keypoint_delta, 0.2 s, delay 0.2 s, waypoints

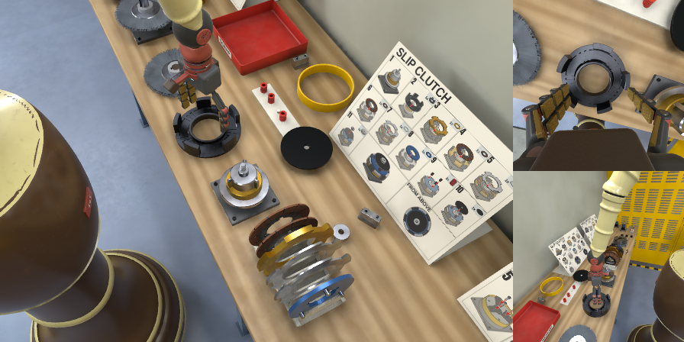R -132 874 727, 0 100 0, 73 0 -68, 116. Base. Camera 962, 0 84 54, 100 0 0

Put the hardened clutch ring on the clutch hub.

R492526512505500497495500503
